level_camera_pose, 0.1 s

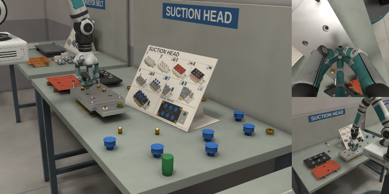R -264 412 1444, 0 100 0, -54 0 84, 10, tips 0 -14 146, 12 -4 146, 7 10 146, -8 10 146, -13 -5 146. Base. Camera 526, 0 31 95, 100 0 0
R434603611500600500446500584010t500500500i500500500m500500500r500500500l500500500 B500500500

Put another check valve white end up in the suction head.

R434608611499600500446500584000t500509495i486505491m492489492r508489492l515504491
